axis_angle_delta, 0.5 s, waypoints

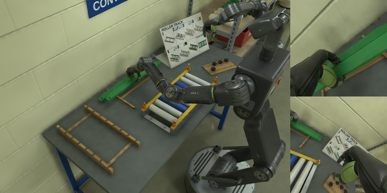R 404 -178 353, 0 0 -100, 99 -17 0, 18, tips 15 23 125, 15 70 125, 6 43 75, -10 40 66, -21 39 60. L 705 164 80, 0 0 -100, -100 3 0, 34, tips 15 -23 124, 23 -72 125, 6 -72 125, -9 -40 59, -21 -40 54. Base. Camera -157 1108 1156, 45 -55 -70, -77 -64 0

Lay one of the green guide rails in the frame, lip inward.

right position: 0.0 0.0 0.0; gripper: 1.9; thumb: 0.0 0.0 0.0; index: 0.0 0.1 0.0; middle: 0.0 0.0 0.0; ring: 0.0 0.0 0.0; little: 0.0 0.0 -0.1
left position: -4.2 0.2 8.3; rotation: 0.01 -0.01 -1.00 13.4; gripper: 1.9; thumb: 0.3 -3.2 -1.1; index: -0.2 1.7 -0.4; middle: 0.0 1.5 -0.5; ring: -0.1 -0.2 -0.3; little: 0.0 -0.2 -0.3
base: 0.0 0.0 0.0
